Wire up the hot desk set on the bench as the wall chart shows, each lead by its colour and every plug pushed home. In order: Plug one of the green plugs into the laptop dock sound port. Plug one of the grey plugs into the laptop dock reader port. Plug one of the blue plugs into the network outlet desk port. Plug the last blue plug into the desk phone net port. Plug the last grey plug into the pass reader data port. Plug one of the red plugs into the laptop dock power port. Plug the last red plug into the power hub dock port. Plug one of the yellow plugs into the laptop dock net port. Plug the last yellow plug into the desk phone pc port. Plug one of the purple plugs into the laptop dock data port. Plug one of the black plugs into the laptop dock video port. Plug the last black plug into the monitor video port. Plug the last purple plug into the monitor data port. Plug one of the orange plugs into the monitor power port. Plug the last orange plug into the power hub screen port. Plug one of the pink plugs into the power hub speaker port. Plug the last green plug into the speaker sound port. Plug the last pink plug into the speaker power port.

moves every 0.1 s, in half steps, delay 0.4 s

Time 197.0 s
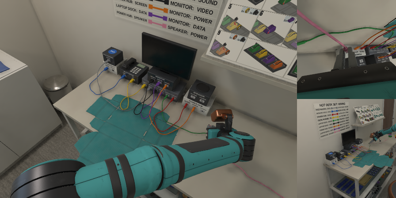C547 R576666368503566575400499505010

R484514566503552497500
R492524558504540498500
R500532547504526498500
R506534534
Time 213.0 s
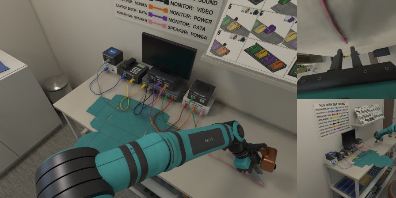C547 R616675309562564455559501581023

R498498501
hold
hold
hold
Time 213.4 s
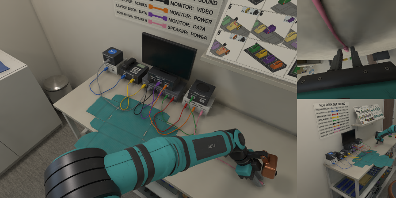C547 R617679307562564455558501582023

hold
R497496500
hold
hold
R497496500500500500477
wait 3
R497486502
R495466503502498499500
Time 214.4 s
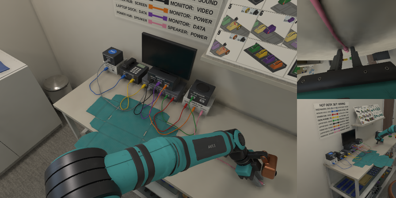C547 R618680307563564455558501582015

R488450518502488499500
R476444542501474502500
R461446570501458502500
R447448592502446503500
R441452604502440504500
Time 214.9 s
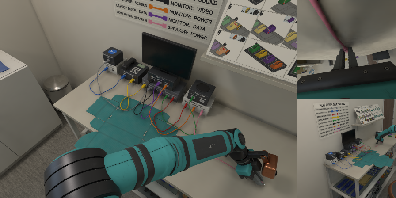C547 R617677308563564456557500582011

R434454611502436504500
R432456614501434504500
R431456615503432503500
R430456615503432504500
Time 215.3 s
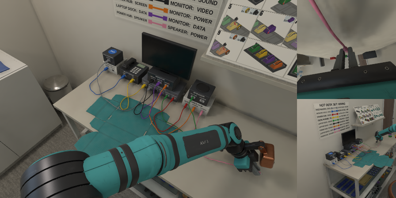C547 R613670316569565468542501591011

R429458618502432502500
R426458619502434500500
R424458621502434498500
R421458621502434498500
